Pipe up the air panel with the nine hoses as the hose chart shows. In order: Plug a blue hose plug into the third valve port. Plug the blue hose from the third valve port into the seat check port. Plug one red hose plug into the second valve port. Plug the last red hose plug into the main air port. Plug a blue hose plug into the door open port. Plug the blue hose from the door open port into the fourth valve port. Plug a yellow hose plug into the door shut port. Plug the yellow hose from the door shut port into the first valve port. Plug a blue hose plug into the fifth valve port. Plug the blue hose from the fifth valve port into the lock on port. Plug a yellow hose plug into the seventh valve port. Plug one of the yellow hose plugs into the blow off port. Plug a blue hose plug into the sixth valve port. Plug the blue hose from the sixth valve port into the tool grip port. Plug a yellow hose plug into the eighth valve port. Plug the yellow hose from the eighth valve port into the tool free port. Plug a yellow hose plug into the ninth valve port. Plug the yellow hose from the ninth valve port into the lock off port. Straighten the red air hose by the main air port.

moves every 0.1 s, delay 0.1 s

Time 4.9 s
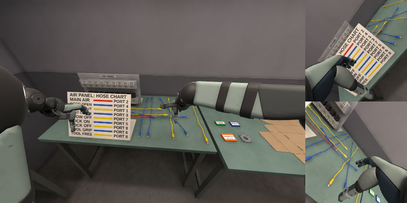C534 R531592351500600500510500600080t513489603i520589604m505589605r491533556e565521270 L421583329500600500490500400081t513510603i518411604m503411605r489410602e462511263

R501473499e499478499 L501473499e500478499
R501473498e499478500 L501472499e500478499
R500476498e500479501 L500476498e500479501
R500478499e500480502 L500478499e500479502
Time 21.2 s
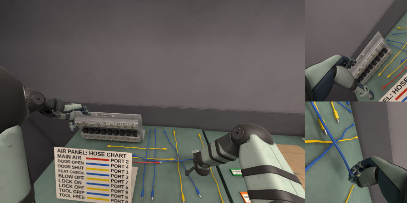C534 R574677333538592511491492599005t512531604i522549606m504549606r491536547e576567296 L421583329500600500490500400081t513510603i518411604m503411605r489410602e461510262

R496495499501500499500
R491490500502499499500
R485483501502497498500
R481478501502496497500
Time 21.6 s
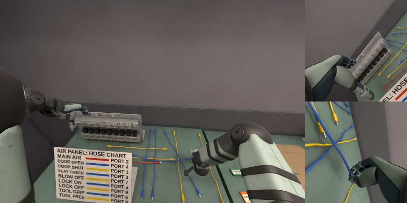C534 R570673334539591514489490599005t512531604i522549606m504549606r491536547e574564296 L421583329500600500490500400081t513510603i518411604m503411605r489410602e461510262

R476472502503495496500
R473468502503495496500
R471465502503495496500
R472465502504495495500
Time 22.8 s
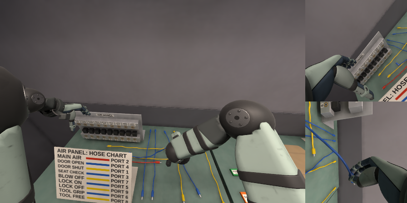C534 R538629339549578537463480591004t512531604i522549606m504548606r491536547e551537287 L421583329500600500490500400081t513510603i518411604m503411605r489410602e462510262

R478462504504494495500e494481486
R478462504505493495500
R479462504505492494500
R477462505505492494500
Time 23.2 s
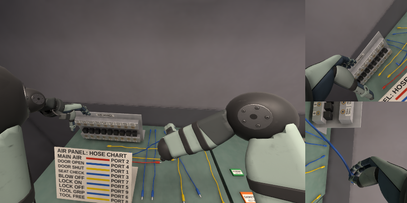C534 R530615342551573546454478586004t512531604i522549606m504548606r491536547e549531282 L421583329500600500490500400081t513510603i518411604m503411605r489410602e462510263

R477461505506492494500
R477460505506491494500
R479461505505491493500
R481460506505492493500
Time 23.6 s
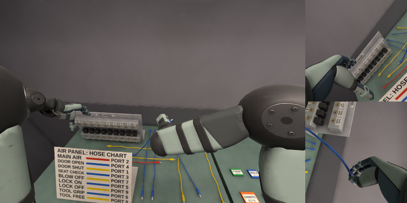C534 R519597345551562559440477577004t512531604i522549606m504548606r491536547e547522273 L421583329500600500490500400081t513510603i518411604m503411605r489410602e462510263

R483460506506492494500e505489488
R485459506506492494500
R488459506506491494500
R491459505506491494500
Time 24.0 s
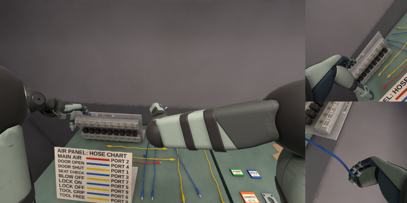C534 R512582348549554568431477568004t512531604i522548606m504548606r491536547e548519268 L421583329500600500490500400081t513510603i518411604m503411605r489410602e462510263

R496458503505492494500
R499458502505492494500
R501457502505492494500t505533483i494481492m500482490
R503458502505492494500t506536479i494480490m500480488e521495488
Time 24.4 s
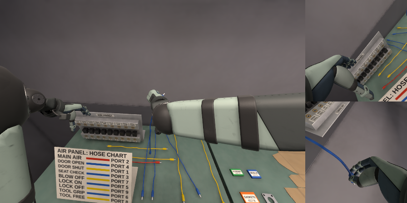C534 R510562351544543579420479556004t512531604i522548606m504549606r491536547e556513260 L421583329500600500490500400081t513510603i518411604m503411605r489410602e462511263

R503457503505492494500t507538476i493478489m499478487
R502456503505492494500t507538476e523499495
R502455502505492494500t508538476m498477486e524502499
R502457502505493494500t506526482i496487493m498484490
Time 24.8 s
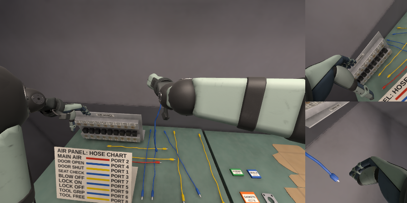C534 R510545352539534586413482547000t512542601i519539603m505543604r491536547e563512257 L421583329500600500490500400081t513510603i518411604m503411605r489410602e462511263

R503456502505493494500t506527481
R500510497499501502500
Ri496487493m498483490
hold
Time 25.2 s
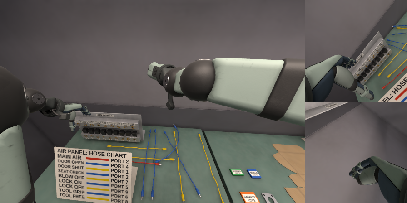C534 R510541353537532587411484543000t513543601i519539603m505543604r491536547e567512256 L421583329500600500490500400081t513510603i518411604m503411605r489410602e461510263

R500499499500501500500m498483489
Rt506527481i496486492
hold
Lr500503501
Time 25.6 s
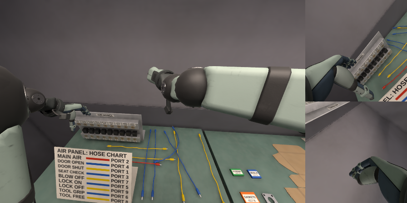C534 R510541353538532587412484544000t512543601i519539603m505543604r491536547e566512256 L421583329500600500490500400081t513510603i518411604m503411605r489410602e462510263

Li501500500m501500500r500520500
Li502500500r501549484
Lm502500500r502552463
Lr502536457
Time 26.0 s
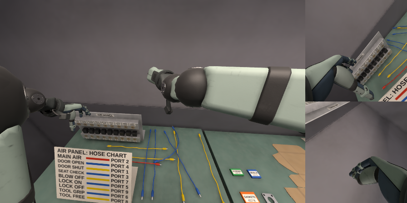C534 R510541353538532587412484544000t512543601i519539603m505543604r491536547e566512256 L421583329500600500490500400081t513510603i519411604m504411605r490444597e462510263

hold
hold
Lr500500495
Lr500499496
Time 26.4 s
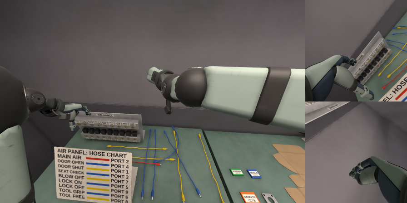C534 R510541353538532587412484544000t512543601i519539603m505543604r491536547e566512256 L421583329500600500490500400081t513511603i520411604m505411605r491467559e462510263

Li499500500m499508500
Li496500500m499529494
Li494500500m499547476
Li494500500m500543463
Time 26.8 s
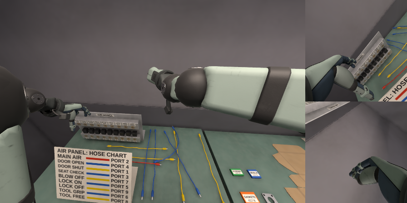C534 R510541353538532587412484544000t512543601i519539603m505543604r491536547e566512256 L421583329500600500490500400079t513511603i518411604m505428603r491466556e462510263

Lm501525466
hold
hold
Lm500501495
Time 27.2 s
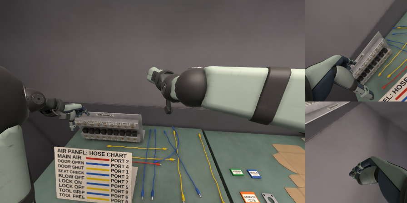C534 R510541353538532587412484544000t512543601i519539603m505543604r491536547e566512256 L421583329500600500490500400060t513511603i513413604m505463566r491466556e462510263

Rt505525483i497488493m499486493
Rt503516491i499498499m499486490
Rt501495503i500517505m499485479r500499502
Rt498466506i498538504m500489467r500499504
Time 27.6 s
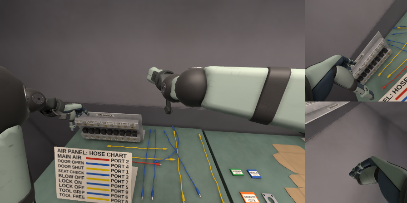C534 R510541353538532587412484544000t512542601i519543605m504542603r491536547e566512256 L421583329500600500490500400060t513511603i513413604m505464562r491466556e462510263

Rt499457504i495543500m500494463r500498506
Rt498452501i496530497r500498506
Rt501470497i495518496m501503489r500500505
Rt501483497m501501496r500500503
